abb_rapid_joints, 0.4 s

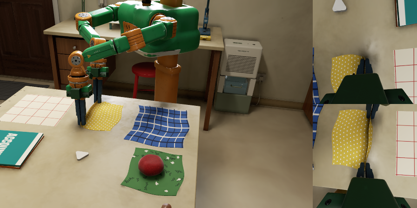R joints 84 -3 -102 85 -108 62 -133, 360 112 15, 20 28 -94, 72 -69 -6, 4. L joints 92 25 -115 53 96 -72 75, 480 230 15, 7 16 -99, 73 -68 -5, 3. Torso joints 723. Camera 795 1087 583, -53 -70 -48, -81 58 5
T_ROB_R: MoveAbsJ [84.2,-2.9,-101.9,84.6,-107.6,61.5,-132.6], vmax, fine, tool0;
T_ROB_R: g_MoveTo 4.4;
T_ROB_L: MoveAbsJ [91.6,25.3,-114.6,53.1,95.6,-72.2,75.1], vmax, fine, tool0;
T_ROB_L: g_MoveTo 2.6;
Set_torso [722.7];

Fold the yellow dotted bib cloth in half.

T_ROB_R: MoveAbsJ [86.2,-4.2,-101.0,86.0,-107.1,63.8,-130.5], vmax, fine, tool0;
T_ROB_R: g_MoveTo 6.0;
T_ROB_L: MoveAbsJ [94.9,30.4,-114.5,61.3,94.8,-71.8,77.8], vmax, fine, tool0;
T_ROB_L: g_MoveTo 0.0;
